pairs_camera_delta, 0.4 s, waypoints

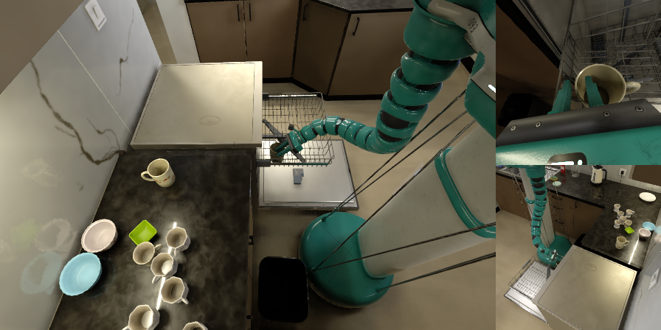R 160 -67 1239, -77 51 39, -17 -75 65, 26. Camera 1668, -6 -54 -84

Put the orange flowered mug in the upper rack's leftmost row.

position x=-7 y=-44 z=-79 rotation rx=+0.4 ry=-1.1 rz=-3.4 grip=+8
